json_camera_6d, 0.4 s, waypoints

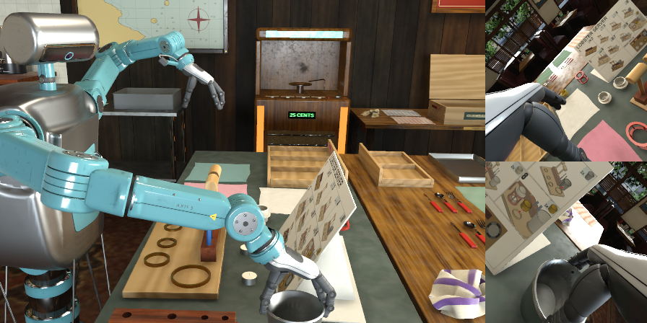R 99 274 847, -1 96 29, 100 -2 9, 96, tips 16 -13 122, 22 105 124, 3 100 125. L -133 -186 1493, -1 96 29, -99 -6 15, 96, tips 15 12 123, 21 -106 124, 4 -106 125. Base. Camera 601, 1 -96 -28
{"right": {"position": [0.099, 0.274, 0.847], "rotation": [-0.091, -0.286, 0.954, 0.996, -0.015, 0.090], "gripper": 0.096, "thumb": [0.016, -0.013, 0.122], "index": [0.022, 0.105, 0.124], "middle": [0.003, 0.100, 0.125]}, "left": {"position": [-0.133, -0.186, 1.493], "rotation": [-0.165, 0.280, -0.946, -0.986, -0.058, 0.154], "gripper": 0.096, "thumb": [0.015, 0.012, 0.123], "index": [0.021, -0.106, 0.124], "middle": [0.004, -0.106, 0.125]}, "base": [0.000, 0.000, 0.000]}

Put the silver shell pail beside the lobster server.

{"right": {"position": [0.100, 0.250, 0.840], "rotation": [-0.090, -0.286, 0.954, 0.996, -0.016, 0.090], "gripper": 0.085, "thumb": [0.014, 0.000, 0.124], "index": [0.021, 0.094, 0.128], "middle": [0.005, 0.089, 0.125]}, "left": {"position": [-0.133, -0.186, 1.493], "rotation": [-0.165, 0.280, -0.946, -0.986, -0.058, 0.155], "gripper": 0.096, "thumb": [0.015, 0.012, 0.123], "index": [0.021, -0.106, 0.124], "middle": [0.004, -0.106, 0.125]}, "base": [0.000, 0.000, 0.000]}
